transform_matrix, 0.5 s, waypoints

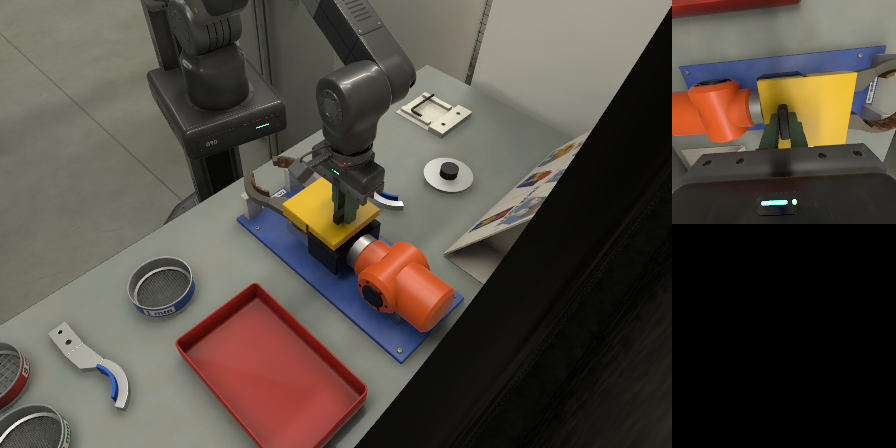R 610 18 127, 0 0 -100, -97 -25 0, 13. Base. Camera 1059 -277 723, -55 34 -76, 51 86 2
matrix: 0.249 -0.968 -0.002 0.610 -0.968 -0.249 -0.003 0.018 0.002 0.003 -1.000 0.127; gripper: 0.013
base: 0.000 0.000 0.000

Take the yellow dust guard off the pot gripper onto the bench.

matrix: 0.249 -0.968 -0.011 0.594 -0.968 -0.249 -0.001 0.037 -0.002 0.011 -1.000 0.155; gripper: 0.000
